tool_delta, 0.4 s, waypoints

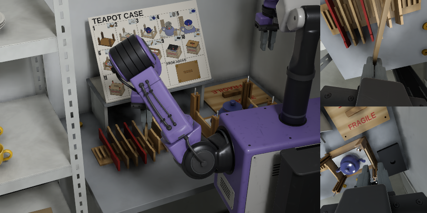R 389 832 1695, 0 100 0, 98 0 20, 18. L -37 957 1379, 0 100 0, 100 0 -4, 6. Base. Camera 1133, 0 54 84, 100 -1 0

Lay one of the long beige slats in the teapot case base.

R500500500 L554627443499500558494 B500500500
